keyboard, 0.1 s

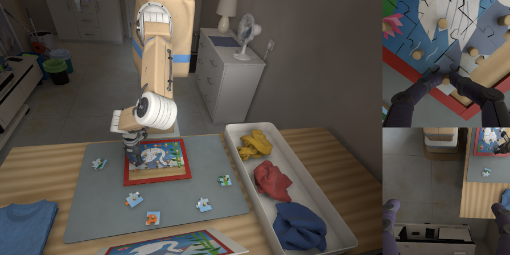R -390 189 858, 0 100 0, 19 0 -98, 126, tips 0 -74 146, 0 74 147. L -189 756 552, 0 100 0, 83 0 -56, 7, tips 0 11 146, 0 -12 146. Base. Camera 805, 7 68 73, 100 -10 0

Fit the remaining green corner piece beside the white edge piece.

L> x7
